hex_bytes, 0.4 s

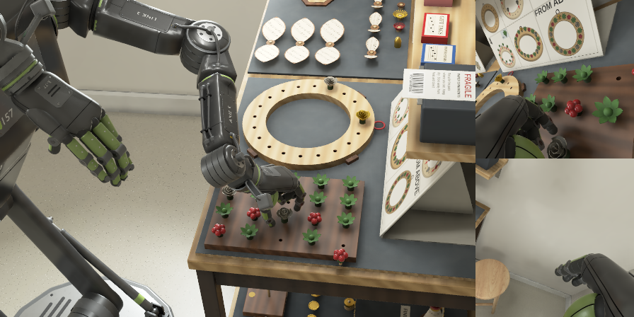R -273 718 801, 0 100 0, 90 0 -43, 96, tips 15 -12 123, 21 106 124, 4 106 125, -13 107 122, -28 104 102. L -16 1170 1092, 4 100 3, -83 5 -55, 30, tips 15 -15 124, 16 -78 125, 6 -43 74, -10 -40 66, -22 -39 59. Base. Camera 1217, -6 68 73, 100 9 0

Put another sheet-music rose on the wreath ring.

8008008008008008000008008008008008008008008008008008008008008008007FB80082B800800800AF3800800800800800800800800800800800800800800800800800800
